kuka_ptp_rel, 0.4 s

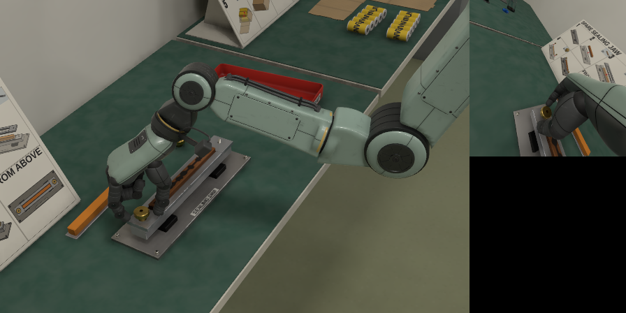R joints -34 20 88 17 -75 -27, 541 403 921, 0 0 -100, 48 88 0, 23, tips 20 26 149, 20 86 150, 8 52 89, -13 48 79. Torso joints 740. Camera -263 871 1737, 60 -52 -61, -68 -74 -4

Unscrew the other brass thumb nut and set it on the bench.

PTP_REL {A1 -5.89, A2 -2.42, A3 3.66, A4 -18.88, A5 1.98, A6 30.36}
GRIP(23.1)
